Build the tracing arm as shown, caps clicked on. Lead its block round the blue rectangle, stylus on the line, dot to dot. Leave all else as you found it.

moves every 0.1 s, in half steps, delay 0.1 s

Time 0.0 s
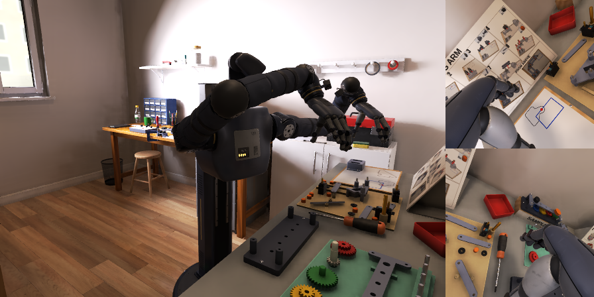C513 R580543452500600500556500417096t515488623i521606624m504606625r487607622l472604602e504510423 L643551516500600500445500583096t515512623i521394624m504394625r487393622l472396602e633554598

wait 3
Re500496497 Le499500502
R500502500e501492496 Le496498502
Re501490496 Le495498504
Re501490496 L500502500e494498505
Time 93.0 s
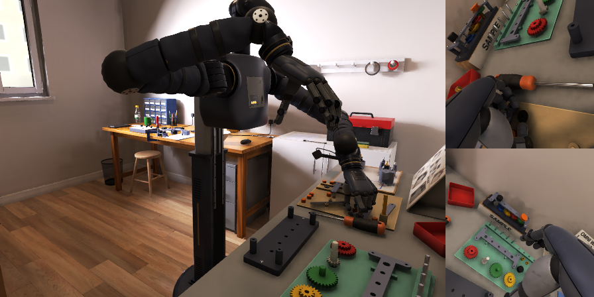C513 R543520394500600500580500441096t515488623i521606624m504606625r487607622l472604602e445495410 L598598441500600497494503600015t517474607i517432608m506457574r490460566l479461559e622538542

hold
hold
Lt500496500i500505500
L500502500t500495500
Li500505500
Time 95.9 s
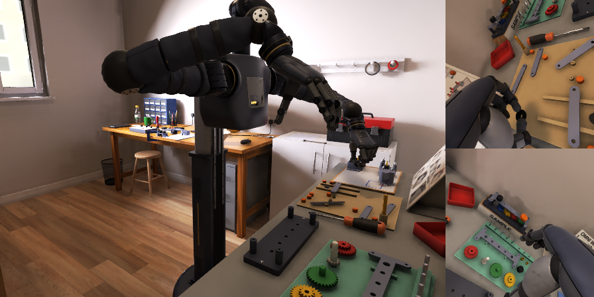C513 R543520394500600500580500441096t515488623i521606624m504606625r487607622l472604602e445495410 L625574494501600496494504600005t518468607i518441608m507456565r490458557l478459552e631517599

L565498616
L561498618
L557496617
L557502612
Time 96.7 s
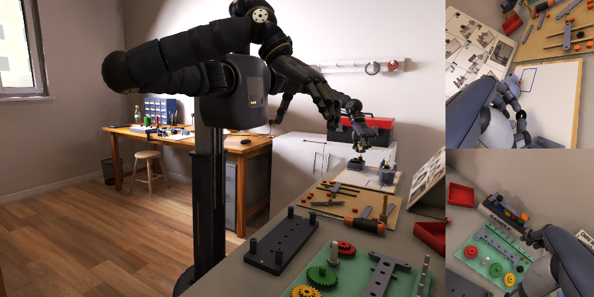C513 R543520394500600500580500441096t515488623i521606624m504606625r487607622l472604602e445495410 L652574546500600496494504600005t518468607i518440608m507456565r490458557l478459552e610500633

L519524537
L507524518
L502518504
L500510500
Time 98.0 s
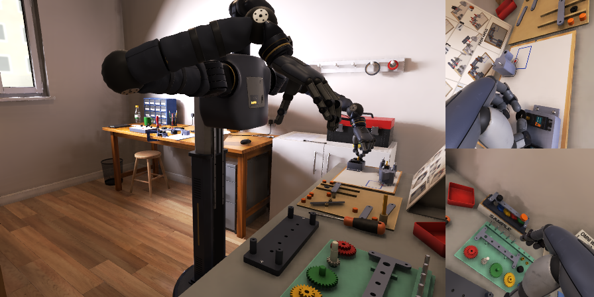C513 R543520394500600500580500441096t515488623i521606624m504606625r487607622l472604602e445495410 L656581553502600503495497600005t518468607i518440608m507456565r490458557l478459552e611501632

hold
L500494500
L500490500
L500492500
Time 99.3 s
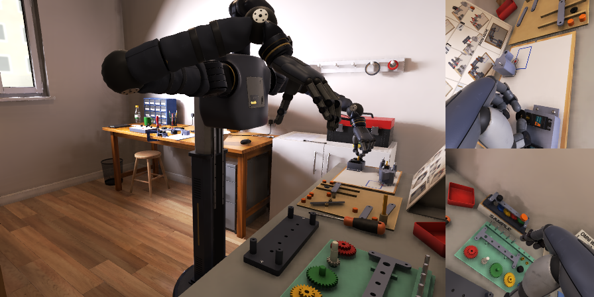C513 R543520394500600500580500441096t515488623i521606624m504606625r487607622l472604602e445495410 L656581553501600502495498600005t518468607i518440608m507456565r490457557l478459552e611501632

hold
L500502500
L500506500
L499508502
L499510502
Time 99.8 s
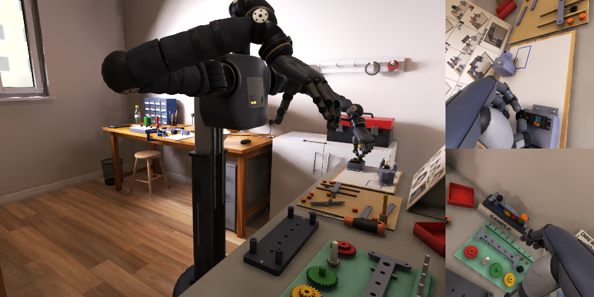C513 R543520394500600500580500441096t515488623i521606624m504606625r487607622l472604602e445495410 L656582553501600502495498600005t517468607i518440608m507456565r490457557l478459552e611502632

L499510502
L500510500
L498510499
L497510500
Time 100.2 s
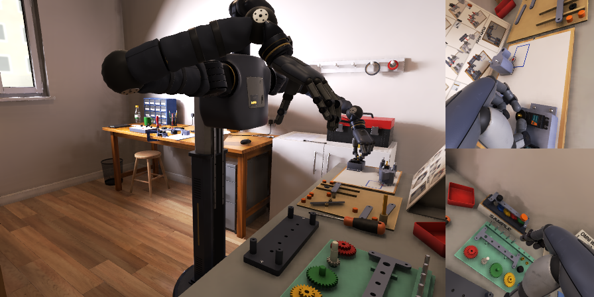C513 R543520394500600500580500441096t515488623i521606624m504606625r487607622l472604602e445495410 L656584553501600502495498600005t517468607i518440608m507456565r490457557l478459552e612502632

L499508502
hold
hold
Li501503499
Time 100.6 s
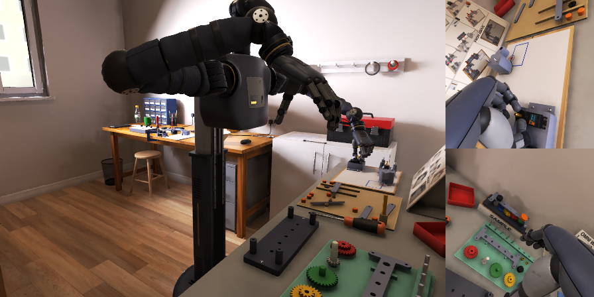C513 R543520394500600500580500441096t515488623i521606624m504606625r487607622l472604602e445495410 L656586553501600502495498600005t517468607i518440608m507456565r490457557l478459552e612503631

Lt500499500i500501500
Lt500501500i500499500
Lt500503501i499498500
L500500500t500504501i499497500
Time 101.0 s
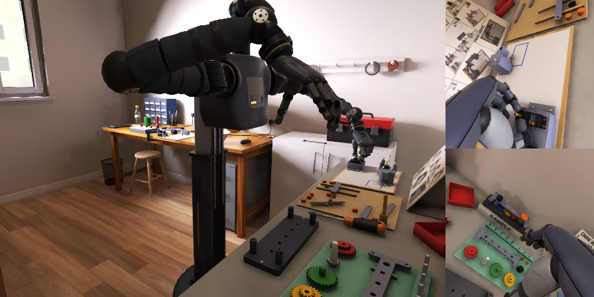C513 R543520394500600500580500441096t515488623i521606624m504606625r487607622l472604602e445495410 L656586553501600502495498600005t517468607i518440608m507456565r490457557l478459552e612503631

Lt500505500i500496500
Lt500504500i499494500m500501504r500502503l500500502
Lt500503499m500500506r500502504l501502505
Lm500500506r500501503
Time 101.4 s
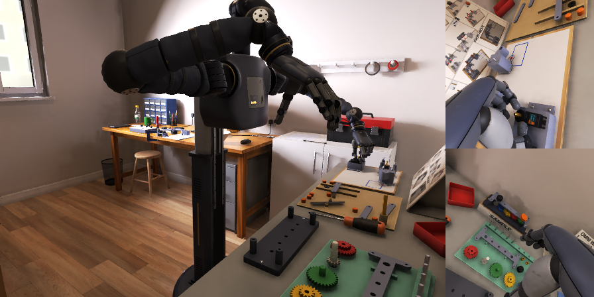C513 R543520394500600500580500441096t515488623i521606624m504606625r487607622l472604602e445495410 L656586553501600503495498600013t517473607i518435608m507456565r490458558l478459552e612503631

Lm500500506r500500502l500501502
L500498500r500500502l500500502
L501488498l500500502
L501476498500498500500r500500502
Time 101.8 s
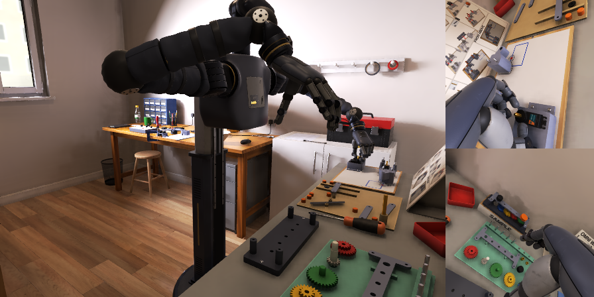C513 R543520394500600500580500441096t515488623i521606624m504606625r487607622l472604602e445495410 L656586553501600502495498600015t517475606i517432608m507456573r490459562l478460556e612503631

L491470485500492500500r500500502l500500502
L474470468500486500500r500500502
L457480447500478500500r500500502
L447490434499470502500
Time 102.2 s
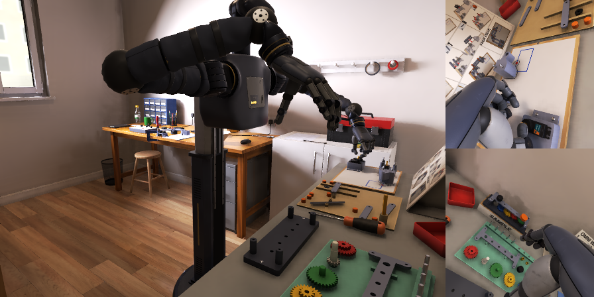C513 R543520394500600500580500441096t515488623i521606624m504606625r487607622l472604602e445495410 L653579548501600503487497599015t517475606i517432608m507456574r490459565l478460559e611501632

L439496428497468500500
L435500427497468500500l501501500e524514475
L433502426497468500500e530526465
L431506416498464499500e540548448
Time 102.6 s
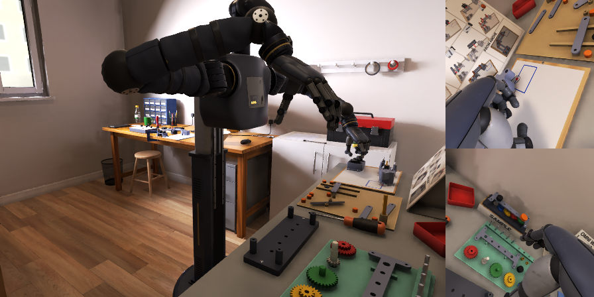C513 R543520394500600500580500441096t515488623i521606624m504606625r487607622l472604602e445495410 L639579532500600502464499593015t517475606i517432608m507456574r490459566l479461559e616505627

L425514410498460499500e546574424
L428522410495460496500e542588409
L430532414496460499500
L433536416496460499500
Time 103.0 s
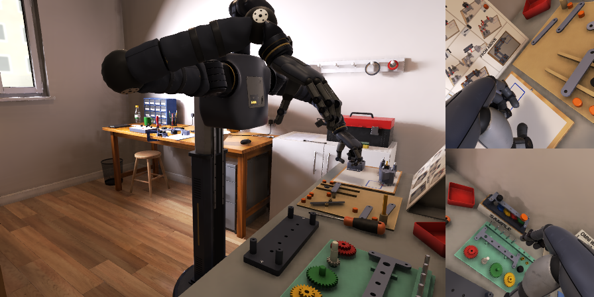C513 R543520394500600500580500441096t515488623i521606624m504606625r487607622l472604602e445495410 L623583513501600500439501579015t517475606i517432608m507456574r490459566l479461559e625524608

L439536418497464498500
L445532427500468497500
L452528441501474498500e484564402
L463522459500482500500e484540429
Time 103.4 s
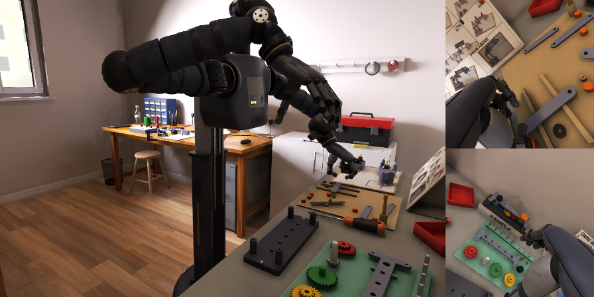C513 R543520394500600500580500441096t515488623i521606624m504606625r487607622l472604602e445495410 L610590495502600498420503560015t517475606i517432608m507456574r490459566l479461559e624543583

L475514476498488499500
L487506490
L497502498500498500500
hold
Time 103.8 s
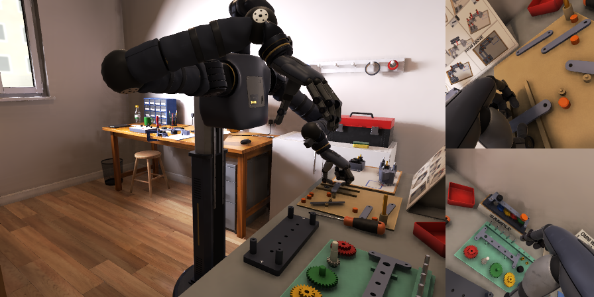C513 R543520394500600500580500441096t515488623i521606624m504606625r487607622l472604602e445495410 L606593491503600498416504554015t517475606i517432608m507456574r490459566l479461559e622547577

hold
L502510501
L500520503501502498500
L499518502
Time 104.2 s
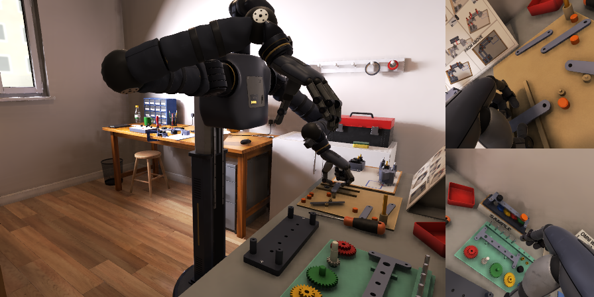C513 R543520394500600500580500441096t515488623i521606624m504606625r487607622l472604602e445495410 L606594491503600498416503554015t517475606i517432608m507456574r490459566l479461559e621547577

L500510500
L500504500
hold
hold
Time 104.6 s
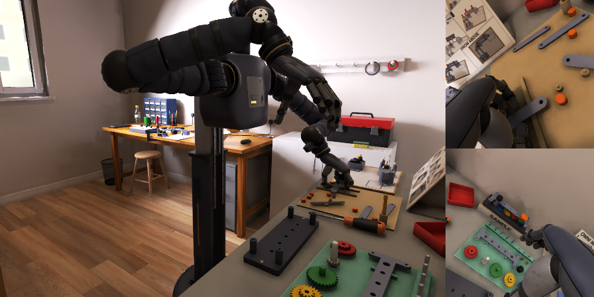C513 R543520394500600500580500441096t515488623i521606624m504606625r487607622l472604602e445495410 L606596491503600498416504555015t517475606i517432608m507456574r490459566l479461559e621548577

Lt501496500i501505500
Lt501495500i501506500
hold
Lt500497500i500506500
Li501506500
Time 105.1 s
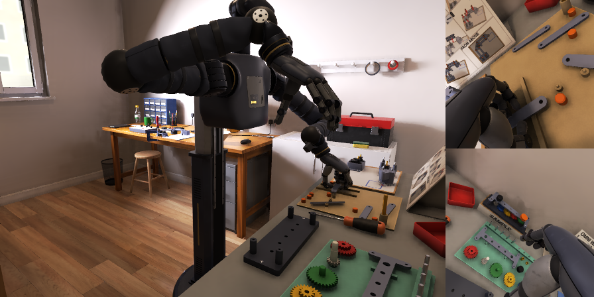C513 R543520394500600500580500441096t515488623i521606624m504606625r487607622l472604602e445495410 L606596491503600498416504555009t518470607i518437608m507456574r490459566l479461559e621548577

Lt500501500i500501499
Lt500500499i500502498
Lt500497498i500503497m500500497r500500497l500500498
Ll501500497
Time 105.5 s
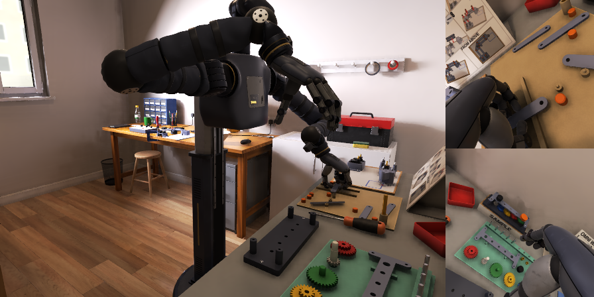C513 R543520394500600500580500441096t515488623i521606624m504606625r487607622l472604602e445495410 L606596491503600498416504555008t517471607i518440608m507456574r490459566l479461559e621548577

Lt501495498i501505498m500500497r500500497
Li501506498m500500497r500500497l501499497
Lt500497498m500500497
Lm500500497r500500497l500500498
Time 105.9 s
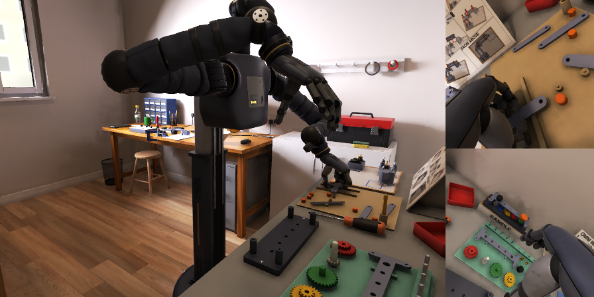C513 R543520394500600500580500441096t515488623i521606624m504606625r487607622l472604602e445495410 L606596491503600498416504555006t518469606i518439608m507456570r490460562l479461556e621548577

Lm500500497r500500497l500500498
hold
Lm500500497r500499497l500499498
L501498498
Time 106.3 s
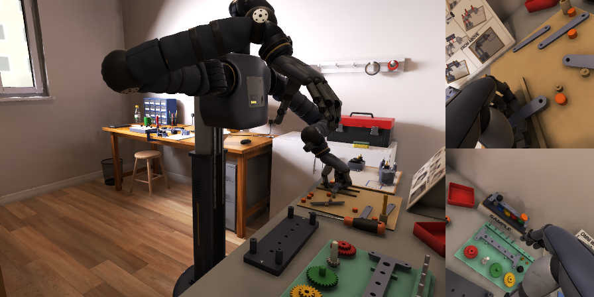C513 R542520394500600500580500441096t515488623i521606624m504606625r487607622l472604602e445495410 L606596491503600498416504555006t518469606i518439608m507456566r490460559l479460553e621548577

L504496495
L510494490m500499498r500499499l500499499
L515496487
L519498485
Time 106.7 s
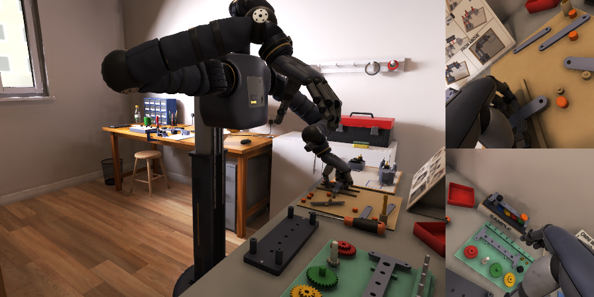C513 R543520394500600500580500441096t515488623i521606624m504606625r487607622l472604602e445495410 L607595490503600498416504555006t518469606i518439608m507456564r490459557l479460552e621547577

L522500484r499499499l500499499
L521502486
L517502488
L510502493
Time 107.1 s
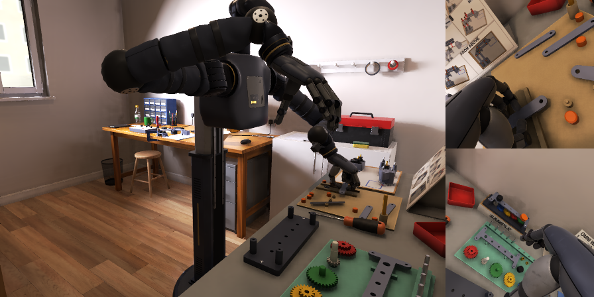C513 R543520394500600500580500441096t515488623i521606624m504606625r487607622l472604602e445495410 L611596486503600499416503555006t518469606i518439608m507455563r490458556l478458551e622546575

L505504496e504496498
Le504496498
hold
hold
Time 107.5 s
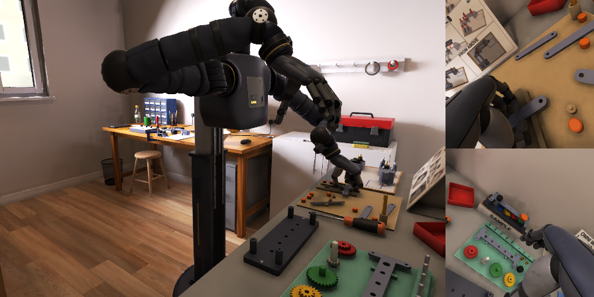C513 R543520394500600500580500441096t515488623i521606624m504606625r487607622l472604602e445495410 L613596485503600498416504555006t518469606i518439609m507455563r490457556l478458551e623546574

Lt500499499i501503498
Lt500501500i500501500
Lt500502500i500498500
Lt500503501i500497500
Lt500504501i500496500
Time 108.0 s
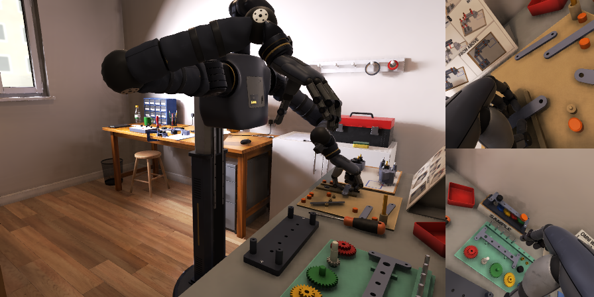C513 R543520394500600500580500441096t515488623i521606624m504606625r487607622l472604602e445495410 L613596485503600498416504555008t518470606i518438609m507455563r490457556l478458551e623546574

Lt499505500i499494500m500501503r500501502l500501501
Lt499503499m500500506r501503503l501503503
Li499497499m500500506r500502506l500501504
Lm500500506r500501504l501501503
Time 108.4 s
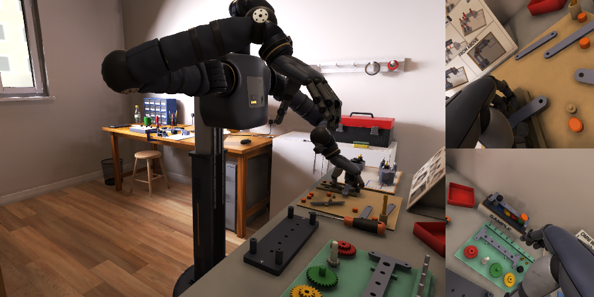C513 R543520394500600500580500441096t515488623i521606624m504606625r487607622l472604602e445495410 L613596485503600498416504555015t517475607i517433609m507456566r490459557l478459552e623546574

Lm500501505r500500503l501501506
L500496500m500501504r500500502
L500488500m500500503r500500502
L495478504500502500500r500500502
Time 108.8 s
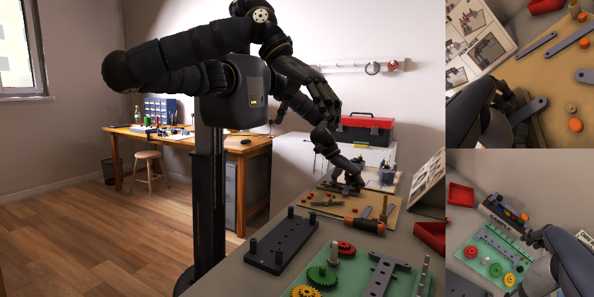C513 R543520394500600500580500441096t515488623i521606624m504606625r487607622l472604602e445495410 L613596485503600498416503555015t517475606i517432608m507457573r490460563l479461559e623546574

L487470513500508500500r500500502
L475464529500516500500r500500502
L459462547499526502500r500500502
L453478552499528502500e508478552
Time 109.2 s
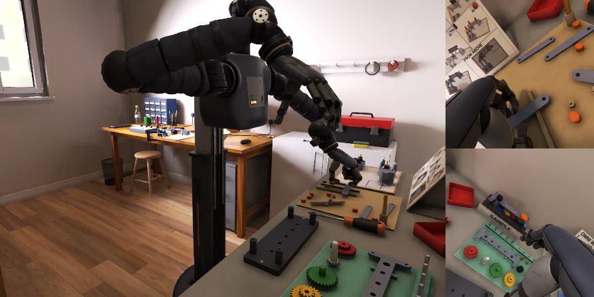C513 R543520394500600500580500441096t515488623i521606624m504606625r487607622l472604602e445495410 L610590488503600498420504560016t517475606i517432608m507456574r490460565l479461559e624543577

L459510544500522500500e501488544
L474530528500514500500
L487538510
L496530502502502501500
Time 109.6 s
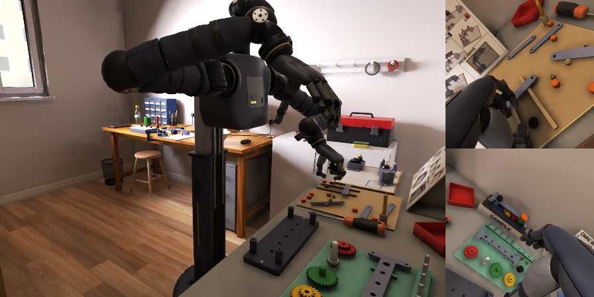C513 R542520394500600500580500441096t515488623i521606624m504606625r487607622l472604602e445495410 L601590497503600497431504572016t517475606i517432608m507456574r490460566l479461559e624541587

L498514499
hold
hold
hold
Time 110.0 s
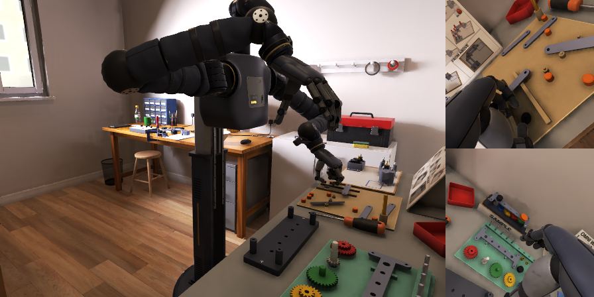C513 R543520394500600500580500441096t515488623i521606624m504606625r487607622l472604602e445495410 L601594498502600498432503573016t517475606i517432608m507456574r490460566l479461559e623542587

L497510500
L496522502
L497520500
L498512499
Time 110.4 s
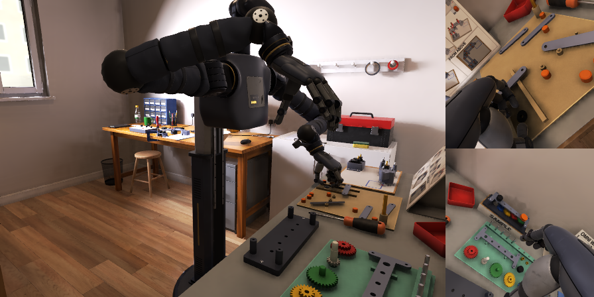C513 R543520394500600500580500441096t515488623i521606624m504606625r487607622l472604602e445495410 L600597498502600498432503573016t517475606i517432608m507456574r490460566l479461559e622543588

hold
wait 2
Lt500495500i500505500
hold
Li501505500
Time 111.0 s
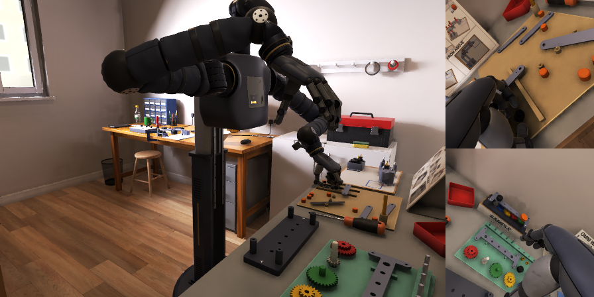C513 R543520394500600500580500441096t515488623i521606624m504606625r487607622l472604602e445495410 L600598497502600498432503573015t517474606i517432608m507456574r490460566l479461559e622544587

Li501505500
Lt500499500i500505500
Lt500498500i500505500
L500502500t500501499i500501499
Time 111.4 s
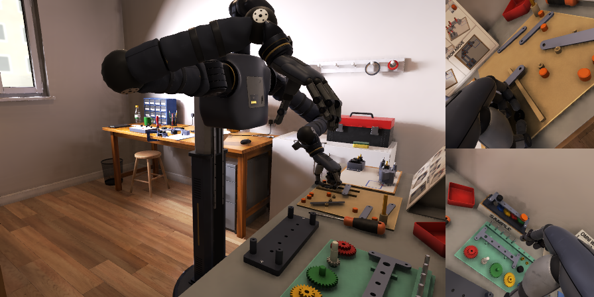C513 R543520394500600500580500441096t515488623i521606624m504606625r487607622l472604602e445495410 L600598497502600498432503573007t517470606i518439608m507456574r490460566l479461559e622544588

Lt501498499i501502498m500500498r500499498l500499498
Lm500500497r500500497l501500497
L500502500t501496499i501504499
Lt500497499i500504499m500500497r500500497l501500497
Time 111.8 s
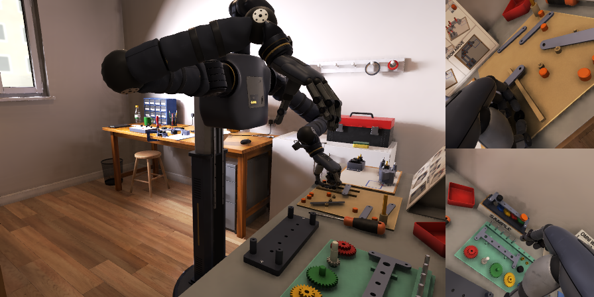C513 R543520394500600500580500441096t515488623i521606624m504606625r487607622l472604602e445495410 L600598497502600497432503573006t518469606i519439607m507456572r490460564l479461557e622544587

Lm500500497r500500497
Lm500500497l500500498
Lm500500497r500500497l500500498
hold
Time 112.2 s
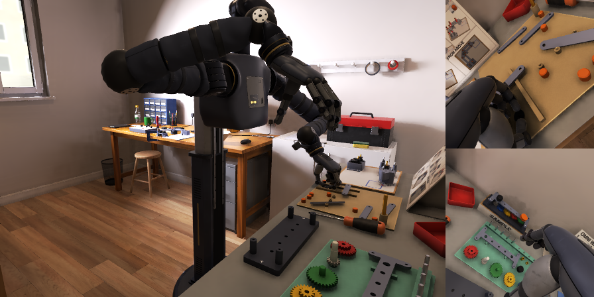C513 R542520394500600500580500441096t515488623i521606624m504606625r487607622l472604602e445495410 L600598497502600497432503573005t518468606i518439608m507456569r490460561l479461555e622544587

Lm500500497r500499498l500499498
hold
hold
L500492503m500499499r499499499l500499499
L500478503
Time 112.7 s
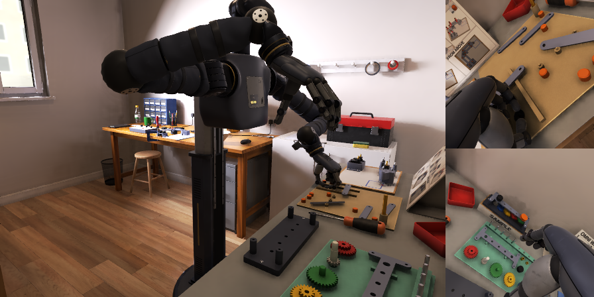C513 R542520394500600500580500441096t515488623i521606624m504606625r487607622l472604602e445495410 L600598497502600497432503573005t518468606i518439608m507456565r490459558l479460553e622544588

L506456502498502499500
L516440502500508500500
L555438507500526500500
L594446512502544501500
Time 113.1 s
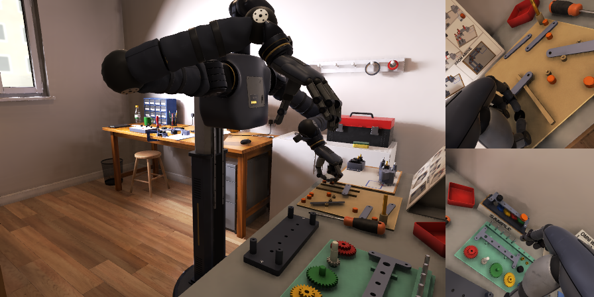C513 R542520394500600500580500441096t515488623i521606624m504606625r487607622l472604602e445495410 L601589498502600497434504575006t518468606i518439608m507455565r490459558l478459552e624540589

L615456521502556501500
L619464526499558502500e510392573
L605470528497552500500e503412548
L587474524497546500500
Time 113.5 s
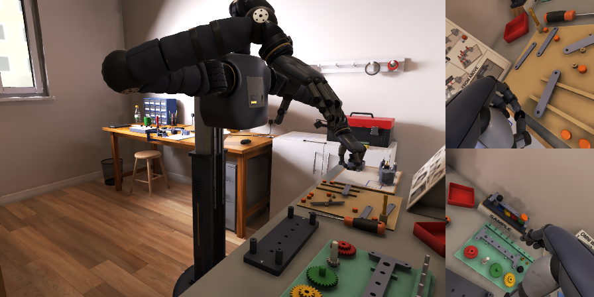C513 R543520394500600500580500441096t515488623i521606624m504606625r487607622l472604602e445495410 L627579503501600498471502596005t518468606i518440608m507455565r490459558l478459552e628514607

L579480523499542502500
L576486529500540500500
L573490533500542500500
L570492534499544502500
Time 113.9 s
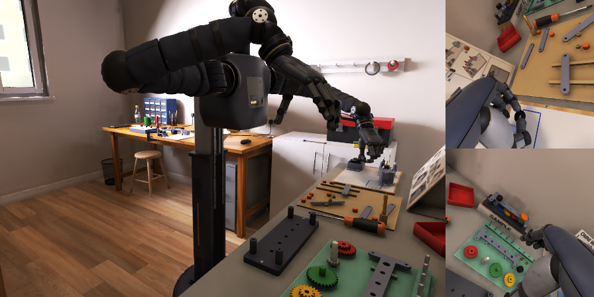C513 R542520394500600500580500441096t515488623i521606624m504606625r487607622l472604602e445495410 L642575508500600497499503600005t518468606i518440608m507455565r490459558l478459552e628509609

L575494540500550500500e503526482
L587500554500560500500
L591504562500566500500
L588504563498564499500
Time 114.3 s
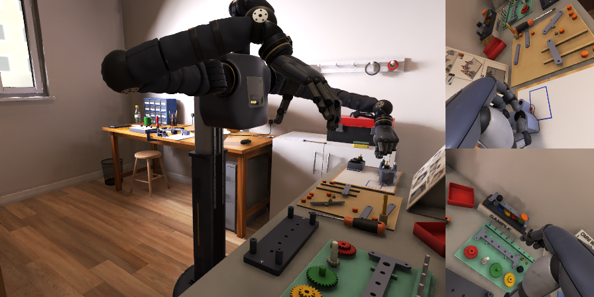C513 R542520394500600500580500441096t515488623i521606624m504606625r487607622l472604602e445495410 L659574518498600498537503593005t518468606i518440608m507455565r490459558l478459552e629513605

L570508556500554500500
L545516540502538501500
L526522522503522500500
L510522510502510497500
